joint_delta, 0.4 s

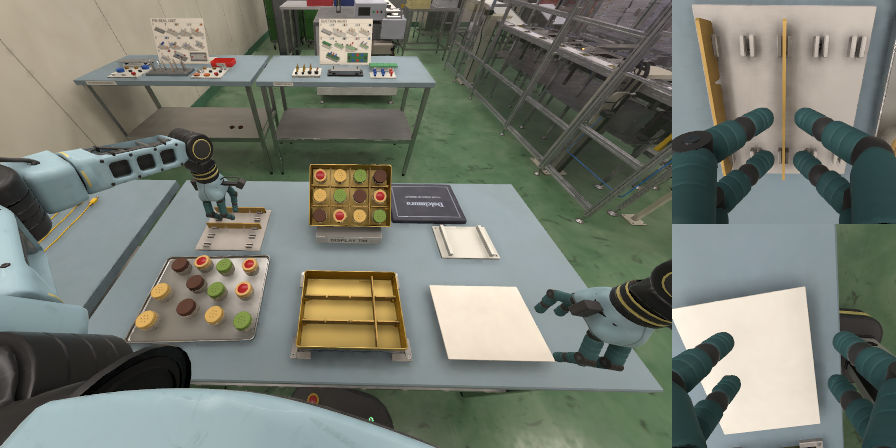R joints 86 94 -92 129 87 -85 -150, 347 -362 973, 0 0 -100, -100 -8 0, 70, tips 19 -43 131, 19 43 131, -19 43 131, -19 -43 131. L joints 102 69 -118 81 97 -74 24, 488 456 932, 0 0 -100, -97 -24 0, 14, tips 19 15 131, 19 -15 131, -19 -15 131, -19 15 131. Torso joints 732. Base. Head 15 50. Camera 127 20 1428, 62 16 -77, 26 -97 0

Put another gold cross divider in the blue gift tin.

R500500500500500500500499t500500499i500500500m500500500r500500500 L449482496477502551496501i500499500m500500500r500501499 B500500500
